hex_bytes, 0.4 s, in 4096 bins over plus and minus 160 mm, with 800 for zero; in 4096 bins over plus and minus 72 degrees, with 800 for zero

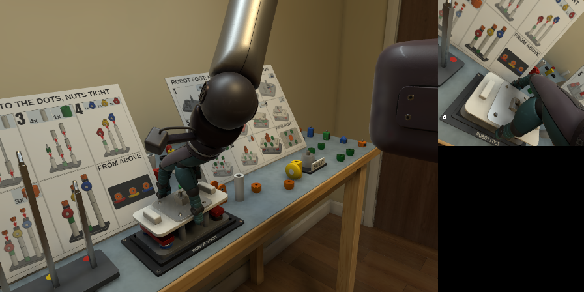R -84 271 478, -3 100 3, -68 -4 73, 89, tips 15 -3 125, 23 102 126, 6 100 126, -10 41 57, -21 40 52. Base. Camera 329, -2 31 95, 100 6 0

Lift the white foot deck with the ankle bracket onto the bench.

7FB8047C28108488023908008008008008008008008008007F480D7F37F98107F0800800800
